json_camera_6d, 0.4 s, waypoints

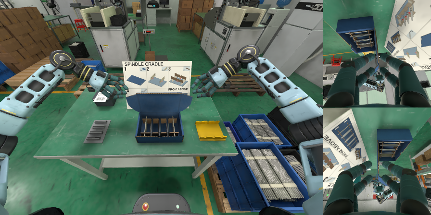R 168 -80 518, -70 49 51, 2 73 -68, 21, tips 19 -19 131, 19 19 131, -19 19 131, -19 -19 131. L -182 -72 503, 74 39 55, 0 -82 57, 11, tips 19 14 131, 19 -13 131, -19 -13 131, -19 14 131. Base. Head 0 47. Camera 550, 0 -68 -73
{"right": {"position": [0.168, -0.080, 0.518], "rotation": [0.710, 0.470, 0.525, 0.018, 0.733, -0.680], "gripper": 0.021, "thumb": [0.019, -0.019, 0.131], "index": [0.019, 0.019, 0.131], "middle": [-0.019, 0.019, 0.131], "ring": [-0.019, -0.019, 0.131]}, "left": {"position": [-0.182, -0.072, 0.503], "rotation": [-0.671, 0.421, 0.610, 0.005, -0.821, 0.571], "gripper": 0.011, "thumb": [0.019, 0.014, 0.131], "index": [0.019, -0.013, 0.131], "middle": [-0.019, -0.013, 0.131], "ring": [-0.019, 0.014, 0.131]}, "base": [0.000, 0.000, 0.000], "head": [-0.002, 0.819]}

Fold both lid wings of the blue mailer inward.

{"right": {"position": [0.168, -0.080, 0.518], "rotation": [0.709, 0.471, 0.525, 0.018, 0.732, -0.681], "gripper": 0.021, "thumb": [0.019, -0.018, 0.131], "index": [0.019, 0.018, 0.131], "middle": [-0.019, 0.019, 0.131], "ring": [-0.019, -0.018, 0.130]}, "left": {"position": [-0.190, -0.075, 0.513], "rotation": [-0.708, 0.488, 0.510, -0.012, -0.731, 0.683], "gripper": 0.011, "thumb": [0.019, 0.014, 0.131], "index": [0.019, -0.013, 0.131], "middle": [-0.019, -0.013, 0.131], "ring": [-0.019, 0.014, 0.131]}, "base": [0.000, 0.000, 0.000], "head": [-0.002, 0.819]}
